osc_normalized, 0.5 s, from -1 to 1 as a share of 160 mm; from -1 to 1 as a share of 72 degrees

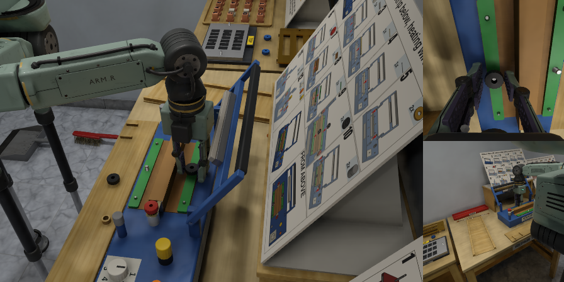R 647 -227 86, 0 0 -100, -99 12 0, 33. Base. Camera 793 -822 660, -13 76 -64, 99 14 -4

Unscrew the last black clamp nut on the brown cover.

[0.000, 0.000, 0.000, 0.000, 0.001, -0.003, 1.00, 0.000, 0.000, 0.000]
